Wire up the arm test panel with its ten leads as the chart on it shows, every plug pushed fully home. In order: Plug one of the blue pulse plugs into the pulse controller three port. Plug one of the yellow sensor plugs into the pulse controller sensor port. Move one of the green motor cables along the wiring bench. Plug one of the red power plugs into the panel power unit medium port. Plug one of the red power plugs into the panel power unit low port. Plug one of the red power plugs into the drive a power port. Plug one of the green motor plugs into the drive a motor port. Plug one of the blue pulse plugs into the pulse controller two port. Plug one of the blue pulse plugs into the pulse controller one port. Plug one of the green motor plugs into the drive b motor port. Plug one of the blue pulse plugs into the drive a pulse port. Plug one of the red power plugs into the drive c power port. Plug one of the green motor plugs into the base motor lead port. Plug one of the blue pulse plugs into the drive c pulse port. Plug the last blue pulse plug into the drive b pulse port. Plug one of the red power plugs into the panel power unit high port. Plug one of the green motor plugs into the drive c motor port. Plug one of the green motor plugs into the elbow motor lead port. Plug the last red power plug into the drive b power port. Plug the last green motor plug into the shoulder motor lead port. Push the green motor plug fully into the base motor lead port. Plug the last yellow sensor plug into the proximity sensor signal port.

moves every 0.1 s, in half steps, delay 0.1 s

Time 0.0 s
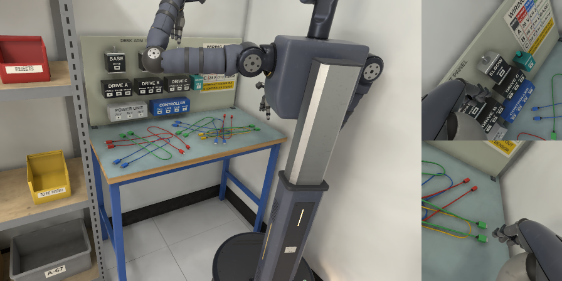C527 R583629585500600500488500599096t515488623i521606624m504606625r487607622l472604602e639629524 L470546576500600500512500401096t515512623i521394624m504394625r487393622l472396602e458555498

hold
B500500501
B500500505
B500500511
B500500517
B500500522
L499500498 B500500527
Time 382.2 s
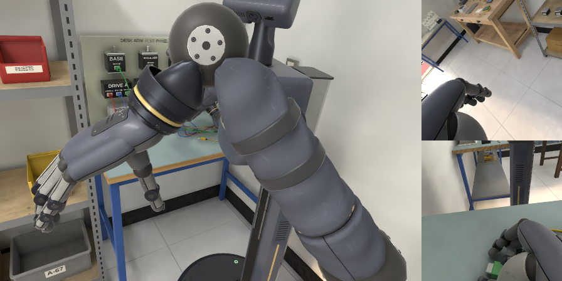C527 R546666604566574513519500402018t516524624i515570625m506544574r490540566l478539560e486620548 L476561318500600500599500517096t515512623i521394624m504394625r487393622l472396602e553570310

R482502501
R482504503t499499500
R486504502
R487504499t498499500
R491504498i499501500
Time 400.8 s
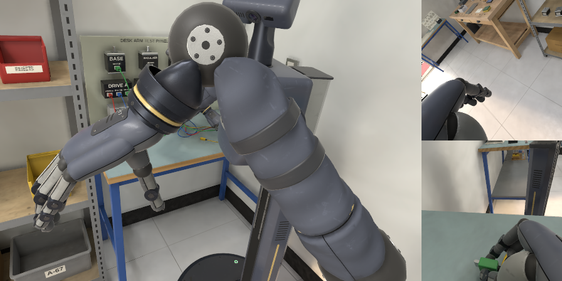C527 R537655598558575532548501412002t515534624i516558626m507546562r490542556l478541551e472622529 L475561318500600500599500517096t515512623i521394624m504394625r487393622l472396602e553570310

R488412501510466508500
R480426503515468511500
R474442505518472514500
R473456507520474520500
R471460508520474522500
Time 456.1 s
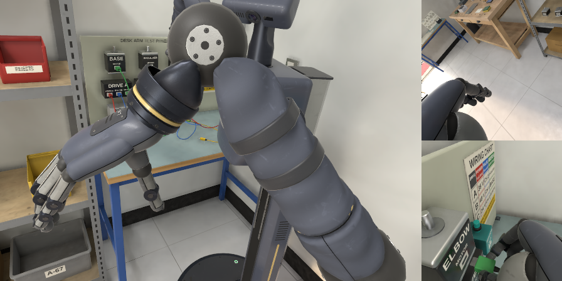C527 R473586624469579553586500551006t516532624i515561625m507545563r490543556l478542551e482497528 L475561318500600500599500517096t515512623i521394624m504394625r487393622l472396602e553570310

R497502505500498500500t502521493i504479492m500500498r499501499
Rt502519494i503481493m500500499
hold
Rt502520493l500499500
Rm500500501r500500501
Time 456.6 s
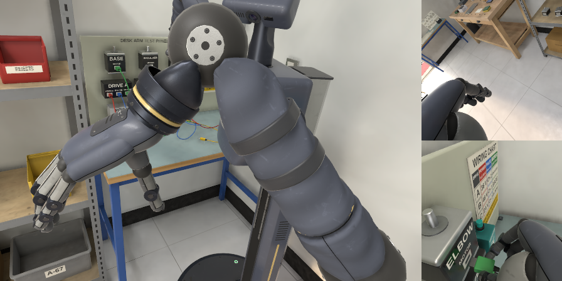C527 R472586625468578553585500552007t516531624i517561626m507545562r489544555l478543550e482498528 L475561318500600500599500517096t515512623i521394624m504394625r487393622l472396602e553570310

hold
hold
hold
hold
hold
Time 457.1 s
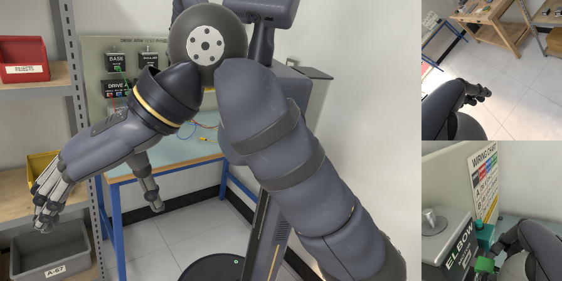C527 R472586625468578553586500552007t516531624i517561626m507545562r489544556l477542550e482498528 L475561318500600500599500517096t515512623i521394624m504394625r487393622l472396602e553570310

hold
R499498502494506493500
R497498505489514488500t503520493e525498533
R496500507484516488500e512506530
R494502508485514489500e497512521
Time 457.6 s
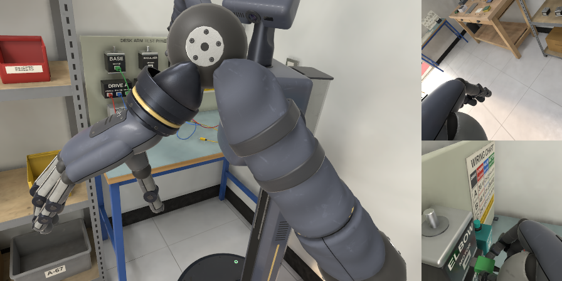C527 R472586626476583551589498546007t516531624i517561626m507545562r489544556l477542550e485498533 L476561318500600500599500517096t515512623i521394624m504394625r487393622l472396602e553570310

R493500506492510494500e490512511
R493498506497504497500e488508503
R496498509
R499500511
R498500509
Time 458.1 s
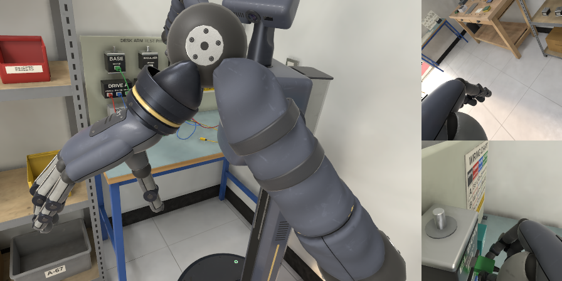C527 R471586627483587547591496541007t516531624i517561626m507545562r489544556l477542550e483500535 L475562318500600500599500517096t515512623i521394624m504394625r487393622l472396602e553570310

R498500507t505522492i502479491l501500501
Rt506526490i503475489
Rt507530488i505472487
Rt507534485i506469485
Rt507537482i506465481
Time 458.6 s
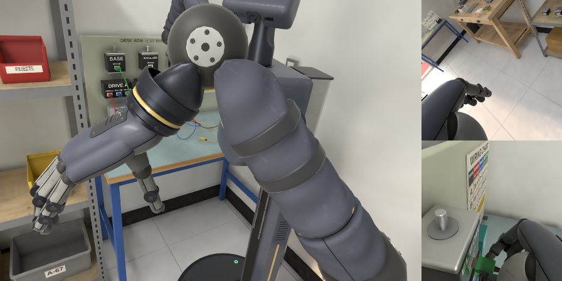C527 R471586628483587547591496541007t516531624i517561625m507545562r489544556l478542551e483500536 L476562317500600500599500517096t515512623i521394624m504394625r487393622l472396602e553570310

Rt508540479i508463479
R498500507t508540479
R494500510501504502500
R491500513501506502500
R489502515500506500500
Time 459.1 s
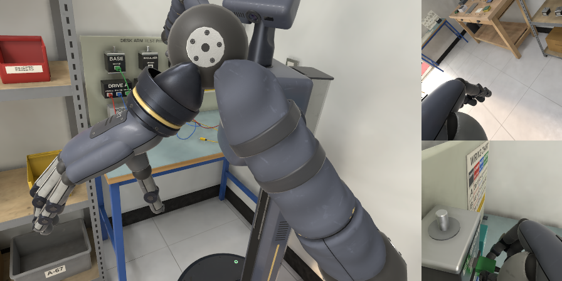C527 R471586628483586547592496540006t515532624i515561625m507545562r489544556l478542551e483501536 L476562317500600500599500517096t515512623i521394624m504394625r487393622l472396602e553570310

R490502517
R489502520
R489502521502502501500i509461478
R487504520502508501500
R488504516500512500500
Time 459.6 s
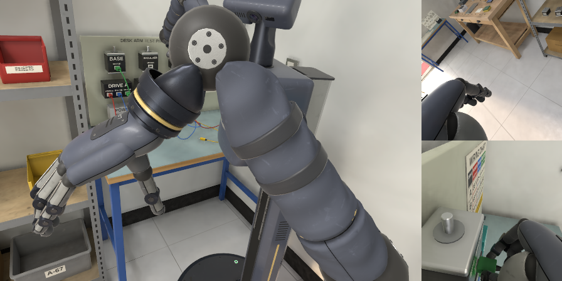C527 R470586630485586548593496536005t513533623i515562626m507545562r489544556l478542551e481503538 L476562317499600500599500517096t515512623i521394624m504394625r487393622l472396602e553570310

R489504513500512500500t513537481
R489506513501508502500
R491506513502504501500
hold
hold
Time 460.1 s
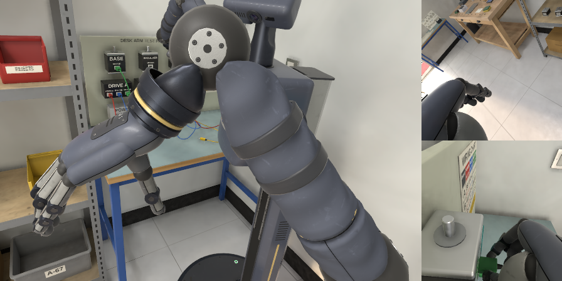C527 R469586630489586549596496528005t511534623i515563626m507545562r489544556l478542551e480504539 L476562317499600500599501517096t515512623i521394624m504394625r487393622l472396602e553570310

R497504505t511526489i506470487
R503504495t503508498i501490498
R503504495t500499500i500501500
R503500495t499498500i500502500
R510488483500492500500t499497499i500503499
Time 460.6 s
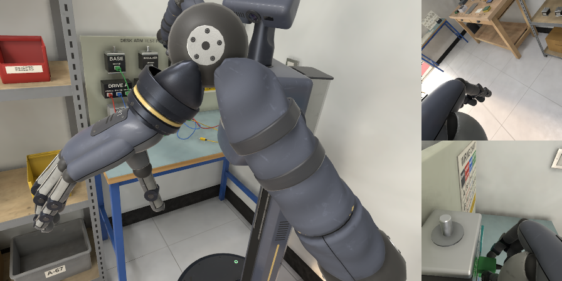C527 R469586629489586550596496529007t512532623i515565626m507545562r489544556l478542551e480503537 L475561318500600500599500517096t515512623i521394624m504394625r487393622l472396602e553571310

R521476468500480500500t500496500i500503500m500500501
R534464450500472500500t502492500i500507499m500500502r500499502l500500503e530450432
R547462436500470500500t503493501i500505499m500498507r500498504l500499504e526452411
R557472423500480500500i500502499m500498507r500497507l501498506e516464403
R559488418t502498501m499499508r500499504l501499503e512474410
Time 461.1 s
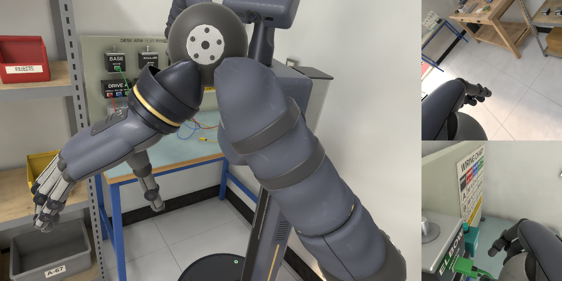C527 R478579617478586546588496548018t513524623i515572625m507544567r490542559l478541554e486492518 L476561318500600500599500517096t515512623i521394624m504394625r487393622l472396602e553570310

R567504423500506500500m499500505
R574518435500516500500m500500502r500500502l500500502
R571532471500526500500m500500502
R562540509501534502500
R553546538502538501500r500500502l501500501
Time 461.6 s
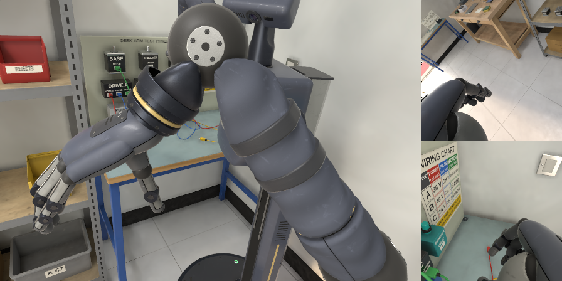C527 R496583602484585550593497536019t515523624i515571625m506543573r490541564l478540558e482493510 L476562317500600500599500517096t515512623i521394624m504394625r487393622l472396602e553570310

R545546552502540501500
R543544553502538501500r500499501l501499501
R546542550502538501500r500499501
R546540550504538501500
R542540551504538499500e502544586
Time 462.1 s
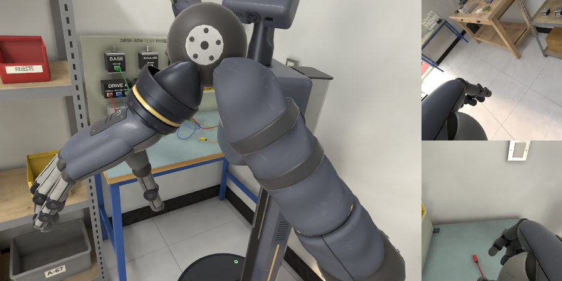C527 R510594616501584554600498501019t515523624i515571625m506543574r490540566l479539560e475504532 L475561318500600500599500517096t515512623i521394624m504394625r487393622l472396602e553571310

R540540552504536499500
R540542552504536501500
R545540552504538501500
R545540552504538501500
R544550551504536499500
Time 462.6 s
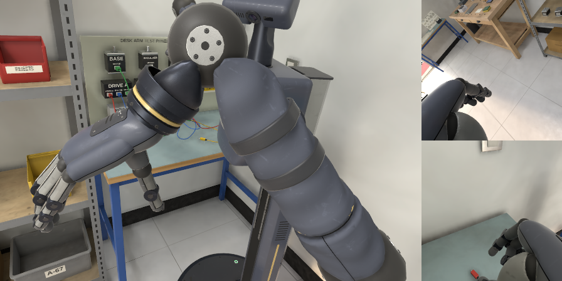C527 R522605630521582553594499466019t515523624i515571625m506543574r490540566l479539560e479518555 L475561318500600500599500517096t515512623i521394624m504394625r487393622l472396602e553570310

R544564549502534499500
R537580538502528499500
R529594525502522499500e530582560
R522602513504516499500e530580550
R514606505502510499500e534578543
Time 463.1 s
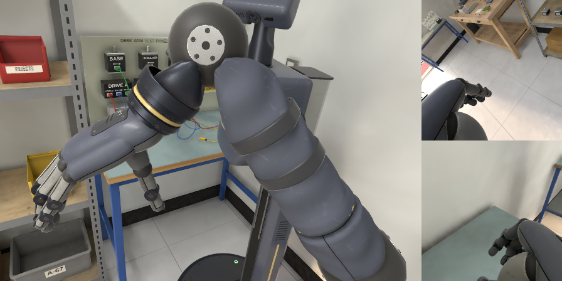C527 R532626640535581547581499441019t515523624i515571625m506543574r490540566l479539560e487540573 L475561318500600500599500517096t515512623i521394624m504394625r487393622l472396602e553570310

R509604504502508501500e541576539
R505596505501508502500e549576537
R507580504500506500500e546562525
R509560502502504499500e540548519
R506532500e528526511
